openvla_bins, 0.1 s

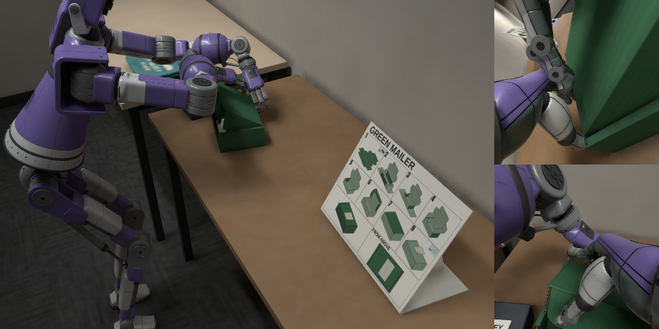R -74 -276 1989, 6 51 86, 98 -21 5, 96, tips 15 -11 123, 21 104 124, 4 104 125, -13 105 122. L 37 -225 2033, 25 80 54, -24 -49 84, 67, tips 14 -7 124, 20 -88 126, 4 -89 125, -13 -89 122. Base. Camera 1818, -7 -82 -57

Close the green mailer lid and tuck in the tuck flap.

128 128 128 128 128 128 226 128 128 128 128 128 128 128 128 128 128 128 128 128 128 128 128 128 128 182 128 128 128 128 128 128 128 128 128 128 128 128 128 128 128
